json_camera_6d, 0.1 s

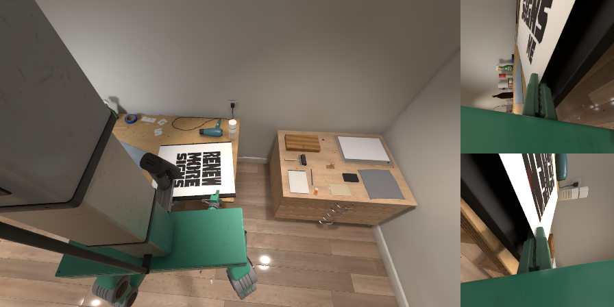R -84 262 1362, 15 -56 81, -4 -83 -56, 2. L -455 284 1356, -24 -54 81, 4 82 56, 2. Base. Camera 2040, -2 -60 -80
{"right": {"position": [-0.084, 0.262, 1.362], "rotation": [-0.988, -0.053, 0.148, -0.040, -0.827, -0.560], "gripper": 0.002}, "left": {"position": [-0.455, 0.284, 1.356], "rotation": [0.970, -0.167, 0.176, 0.040, 0.824, 0.565], "gripper": 0.002}, "base": [0.000, 0.000, 0.000]}

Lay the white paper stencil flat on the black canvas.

{"right": {"position": [-0.084, 0.259, 1.360], "rotation": [-0.987, -0.056, 0.151, -0.039, -0.827, -0.561], "gripper": 0.016}, "left": {"position": [-0.456, 0.281, 1.353], "rotation": [0.970, -0.169, 0.177, 0.040, 0.824, 0.566], "gripper": 0.016}, "base": [0.000, 0.000, 0.000]}
